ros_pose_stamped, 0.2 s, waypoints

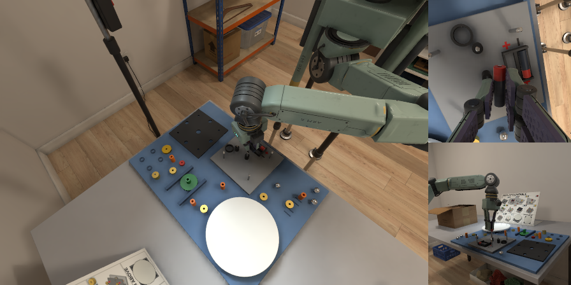R 592 -34 108, -18 1 -98, -94 28 18, 13. Base. Camera 894 138 666, -34 -40 -85, -71 70 -4
pose: {position: {x: 0.5924, y: -0.0335, z: 0.1084}, orientation: {x: 0.598, y: -0.796, z: -0.059, w: 0.071}}
gripper: {position: 0.0134}
base: {forward: 0.0000, left: 0.0000, turn_left: 0.000}

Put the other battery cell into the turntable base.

pose: {position: {x: 0.5605, y: -0.0303, z: 0.0854}, orientation: {x: 0.684, y: -0.720, z: -0.084, w: 0.082}}
gripper: {position: 0.0095}
